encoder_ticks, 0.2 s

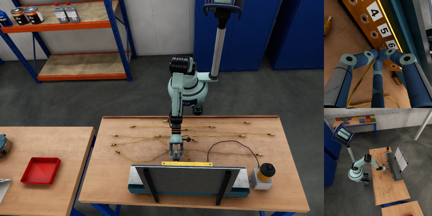R joints 11 34 120 -14 -44 67, 612 -82 65, 88 0 -47, 23 -87 44, 3, tips 0 -9 147, 8 4 145, -10 5 146. Torso joints 280. Base. Camera 1204 -18 1310, -62 -11 -78, -6 99 -10
2172,2440,3408,1884,1546,2809,3,0,-9,147,8,4,145,-10,5,146,280,0,0,2048

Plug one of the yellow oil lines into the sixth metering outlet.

2172,2440,3411,1885,1541,2807,2,0,-7,146,9,5,145,-9,5,146,280,0,0,2048
